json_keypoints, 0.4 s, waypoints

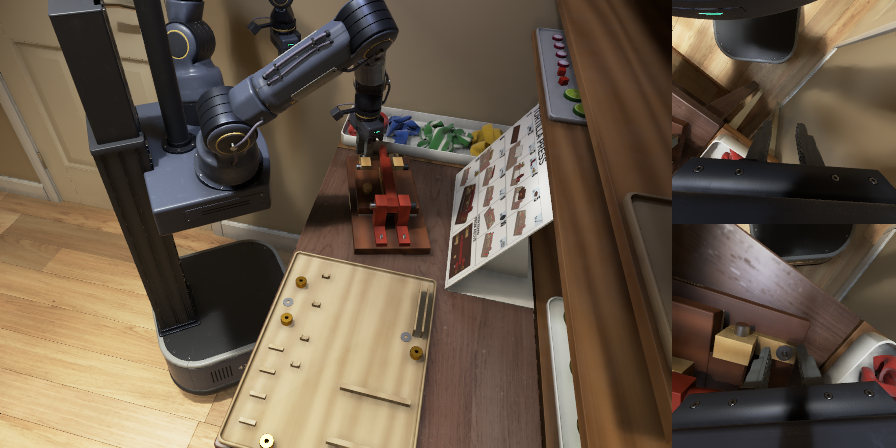R 441 -107 810, 0 0 -100, -2 100 0, 32. L 316 179 938, 0 0 -100, 0 100 0, 30. Base. Camera -89 -1067 1601, 31 65 -70, 92 -40 3
{"right": {"points": [440.7, -107.5, 929.9, 441.3, -133.5, 809.9, 440.2, -81.2, 810.0]}, "left": {"points": [315.3, 178.6, 1057.7, 315.6, 203.7, 937.7, 315.5, 153.7, 937.7]}, "base": [0.0, 0.0, 0.000]}

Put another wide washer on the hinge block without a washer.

{"right": {"points": [440.1, -107.2, 944.2, 440.9, -133.2, 824.2, 439.7, -80.8, 824.3]}, "left": {"points": [315.5, 178.5, 1057.6, 315.7, 203.8, 937.6, 315.7, 153.8, 937.5]}}
